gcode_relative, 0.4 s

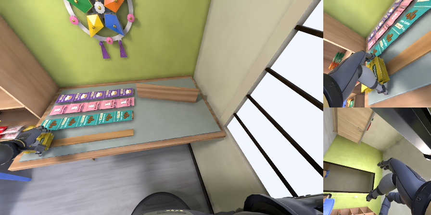R -10 203 -26, 7 100 0, -94 7 33, 96, tips 15 -12 123, 21 106 124, 4 106 125, -13 107 122, -28 104 102. L 473 556 33, 17 22 -96, -98 -8 -19, 96, tips 15 14 122, 21 -107 124, 4 -108 124, -13 -109 120, -27 -103 103. Base. Head -7 48. Camera 128 -9 603, 66 -8 -74, -12 -99 0

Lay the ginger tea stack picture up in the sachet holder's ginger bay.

T2 G91 G1 X0.0 Y0.0 Z0.0 A0.0 B0.0 C0.0 S91.0
T2 M100 (thumb) -0.1 -9.3 1.9
T2 M100 (index) 0.1 11.0 2.0
T2 M100 (middle) -0.1 8.8 1.1
T2 M100 (ring) 0.1 8.7 1.0
T2 M100 (little) 0.0 7.8 3.7
